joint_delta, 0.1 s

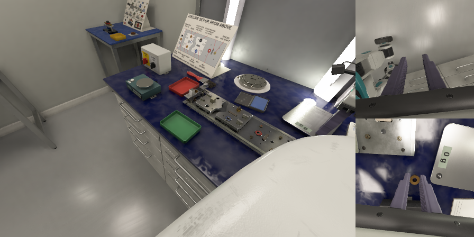R joints 92 132 -87 105 -90 95 -30, 118 -638 100, 0 0 -100, 5 -100 0, 21. L joints 111 61 -94 125 107 -96 154, 351 238 179, 0 0 -100, 100 -3 0, 35. Torso joints 377. Base. Head -34 46. Camera 137 -46 487, 57 -39 -72, -57 -82 0

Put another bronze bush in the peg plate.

R499441510500510509627495 L505499503497507495499500 T496 B500500500
